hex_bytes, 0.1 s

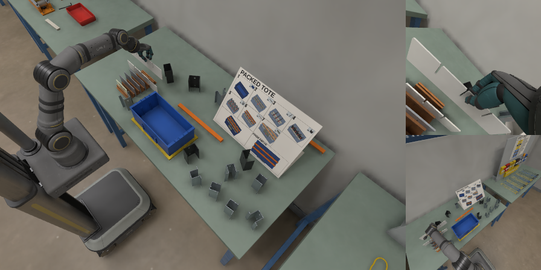R -274 849 960, 0 100 0, 74 0 67, 0, tips 13 35 104, 18 44 105, 5 45 105. Base. Camera 1031, 0 85 52, 100 0 0

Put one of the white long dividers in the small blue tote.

73E7C5805800800800FFF800800800800800800800800800800800800
